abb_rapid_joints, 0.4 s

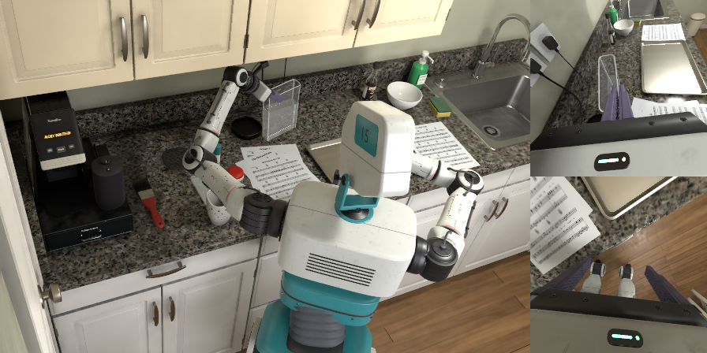R joints 92 18 -82 107 -85 98 -90, 372 -20 64, 0 0 -100, 0 -100 0, 128. L joints 68 49 -31 77 84 -77 -24, 661 312 211, 62 -50 -61, -64 -77 -1, 3. Torso joints 356. Base. Camera -989 112 1402, 72 9 -69, 23 -97 12
T_ROB_R: MoveAbsJ [92.1,17.9,-81.8,107.2,-85.4,97.8,-90.3], vmax, fine, tool0;
T_ROB_R: g_MoveTo 128.0;
T_ROB_L: MoveAbsJ [68.2,49.1,-31.0,76.6,84.1,-77.4,-24.3], vmax, fine, tool0;
T_ROB_L: g_MoveTo 2.8;
Set_torso [355.9];
Set_base [0.0,0.0,0.0];

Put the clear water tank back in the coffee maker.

T_ROB_R: MoveAbsJ [92.1,18.0,-81.9,107.5,-85.4,97.8,-90.0], vmax, fine, tool0;
T_ROB_L: MoveAbsJ [56.0,62.3,-22.8,96.4,90.7,-74.2,-15.9], vmax, fine, tool0;
T_ROB_L: g_MoveTo 0.0;
